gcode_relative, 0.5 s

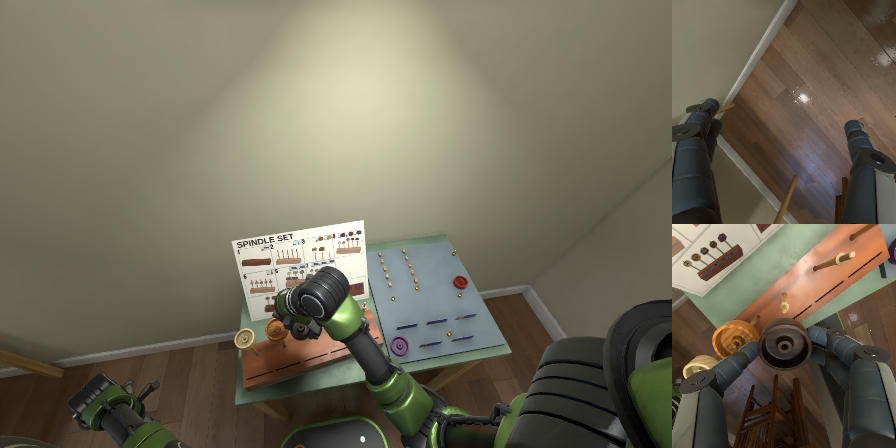R 369 40 1042, 0 0 -100, -43 -90 0, 48, tips 0 -33 146, 12 32 147, -12 32 147. L 322 558 740, 30 29 -91, -71 -57 -42, 126, tips 0 75 145, 12 -74 147, -12 -74 147. Base. Head -9 49. Camera 110 -10 1716, 65 -10 -75, -15 -99 0

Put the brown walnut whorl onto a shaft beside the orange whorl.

T1 G91 G1 X23.3 Y-14.1 Z-6.4 A0.0 B0.0 C0.0 S32.8
